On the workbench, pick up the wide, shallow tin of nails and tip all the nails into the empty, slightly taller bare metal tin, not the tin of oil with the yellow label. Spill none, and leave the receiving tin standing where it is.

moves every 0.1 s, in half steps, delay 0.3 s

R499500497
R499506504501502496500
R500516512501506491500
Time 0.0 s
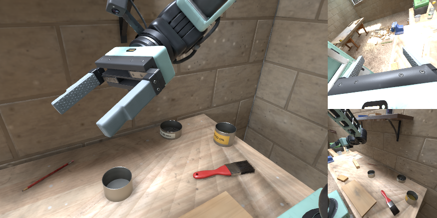C528 R474529303443536427426515565110e559456302

R498530525503512485500
R497542534503514481500
R496552546504518476500
R498560554504522472500
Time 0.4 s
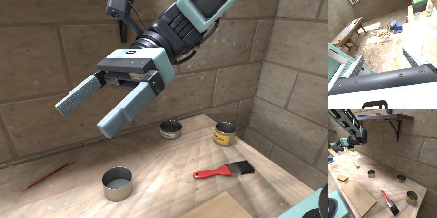C528 R474531305442539428428518567110e558456302

R503564562505524470500
R504566563505526470500
R508566565507526471500
R509566566507528471500
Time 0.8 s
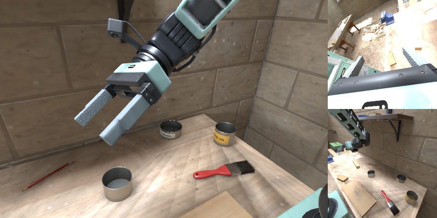C528 R473542314441550437441527576110e556457307

R511564567507528471500
R513562568508528474500
R516562570509528475500
R518562571509530475500
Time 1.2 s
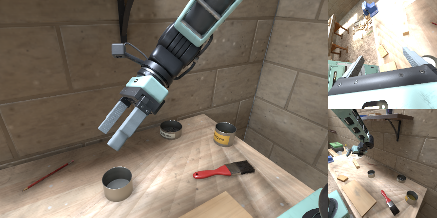C528 R475557329443566451465534587110e552459314

R521560571508530477500
R522560572508530477500
R526560574510532478500
R526556574511532479500
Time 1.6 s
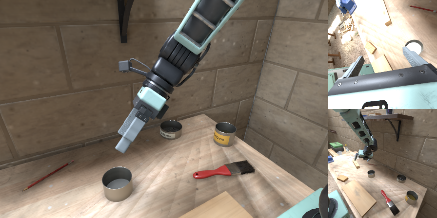C528 R477567341446576464485534593110e550461318

R530554575512532482500
R531554577512532482500
R532552576513532484500
R532550576514532485500
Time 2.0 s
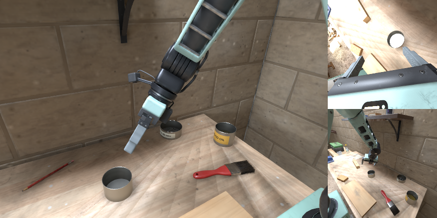C528 R483580358452586482513527595110e545465325

R535548578515534488500
R536546581517534489500
R538544580515534491500
R538542580517534492500
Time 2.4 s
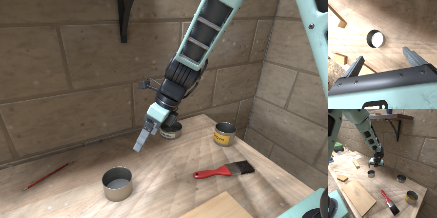C528 R489591374459591499536517592110e541469331

R537540579518534495500
R536536581519534496500
R537534575520532499500
R534528565518528502500e601540587
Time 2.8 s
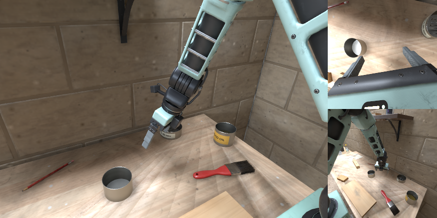C528 R496599390465592518556505583110e540474339

R533522560517526504500e610548584
R527520565517528507500e598558576
R532522571521530509500e593568573
R533520574523530513500e586572566
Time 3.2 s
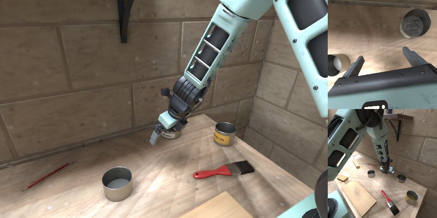C528 R503606404470589535571496570110e555481354

R531518570525528514500
R526516562523526515500
R523514553521522516500
R519510544518520517500
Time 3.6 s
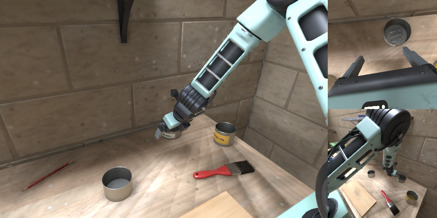C528 R509610418473581552584493553110e571495367

R517508535515516517500
R512504525513512513500
R510502518510508511500
R503500509
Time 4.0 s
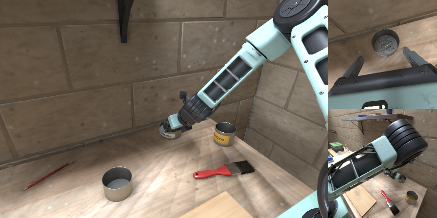C528 R512613427474572564591496541110e579504372

hold
hold
hold
hold
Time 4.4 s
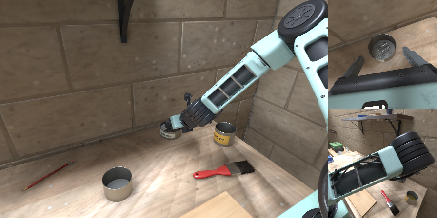C528 R514614431472567569593500537110e585511375

hold
hold
R499496494
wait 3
R496508507
R491520518
R486530529501502498500
R485532531
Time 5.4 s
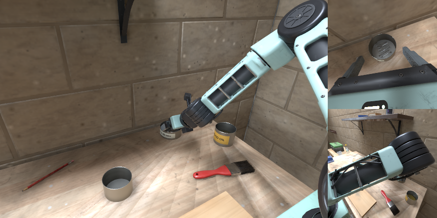C528 R514614430472567569593500537110e585510375

R485532531
R486530529
R488524526
R491520521
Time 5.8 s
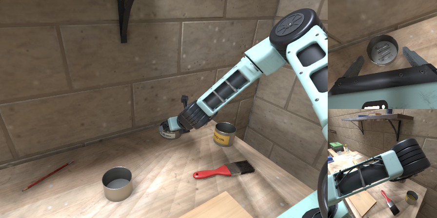C528 R512619435473567569593500536110e582516378

R493514514
R493510510
R497504505
hold
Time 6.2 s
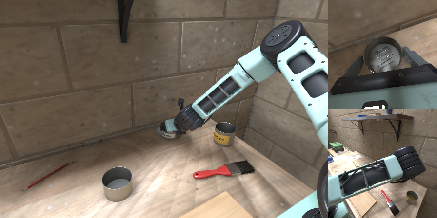C528 R509625441473567569593499536110e579523380

hold
R499498497500500500460
R499498497500500500460
R499498497500500500460
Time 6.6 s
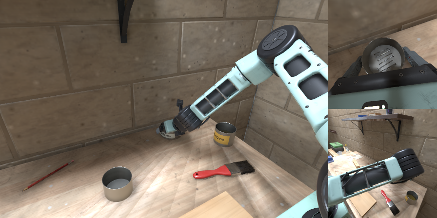C528 R509626443473567569593499536110e578524381

R499496497500500500460
R499496497500500500490
R499496497500500500490
R499498497500500500490
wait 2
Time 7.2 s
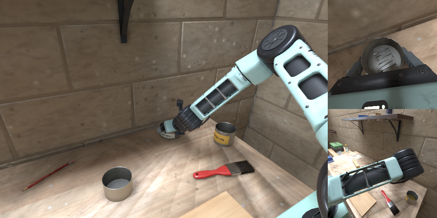C528 R509626443473567569593500536098e578524381

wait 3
R501482496502498501500
R497466491
R487456472
R474462452
R462472430
R454478413
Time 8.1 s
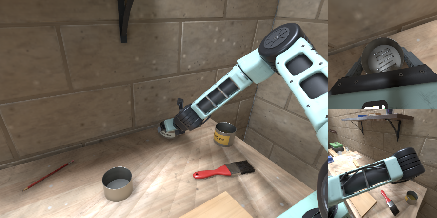C528 R508622442472566570593500537098e579520379

R448482401496502502500
R443484393492502502500
R443484393488504504500
R443482393484504506500e453474488
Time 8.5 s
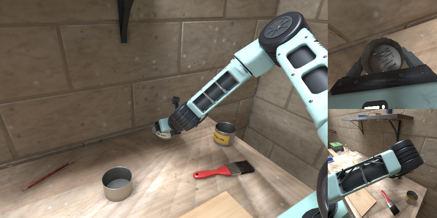C528 R501618428472566569593500537098e574516378

R445482394478506507500
R444478396476506508500
R446476400473506511500
R447472403471508512500
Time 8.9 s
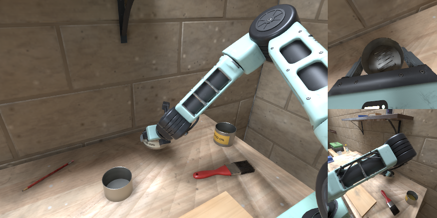C528 R492615410472571565594505535098e567513377

R447470406470508514500
R447470406470508514500
R448470408470508514500
R448468411469508515500
